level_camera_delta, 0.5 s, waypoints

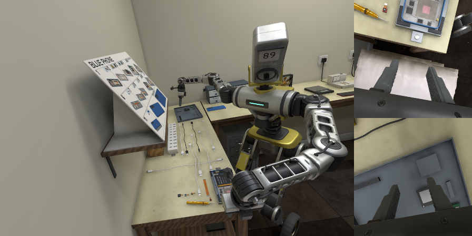R -59 523 1479, -23 97 0, 1 0 100, 49. L 117 562 402, -1 94 34, 100 0 4, 50. Base. Camera 612, -7 41 91, 99 17 0

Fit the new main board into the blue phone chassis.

R614530578502486474500 L500501500 B500500500
